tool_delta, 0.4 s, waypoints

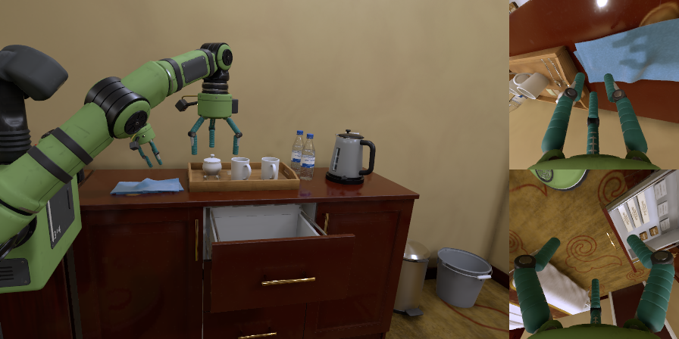R -94 177 800, 0 100 0, -22 0 98, 102. L -365 316 1208, 35 92 20, -84 40 -38, 35. Camera 659, 1 26 96, 100 -5 0

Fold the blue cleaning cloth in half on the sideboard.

R500500500 L508503501506515439500
